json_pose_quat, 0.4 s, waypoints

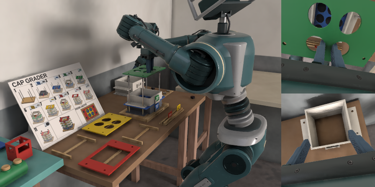R 624 -336 140, 57 -1 -82, -2 -100 0, 92. L 398 -87 226, 0 0 -100, 0 -100 0, 15. Base. Camera -259 1159 584, 47 -82 -32, -87 -49 0
{"right": {"position": [0.624, -0.336, 0.140], "rotation": [0.004, 0.955, -0.011, 0.296], "gripper": 0.092}, "left": {"position": [0.398, -0.087, 0.226], "rotation": [0.000, -1.000, 0.002, 0.002], "gripper": 0.015}, "base": [0.000, 0.000, 0.000]}

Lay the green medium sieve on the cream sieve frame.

{"right": {"position": [0.623, -0.336, 0.140]}, "left": {"position": [0.398, -0.086, 0.163], "rotation": [0.000, -1.000, 0.002, 0.000], "gripper": 0.008}}
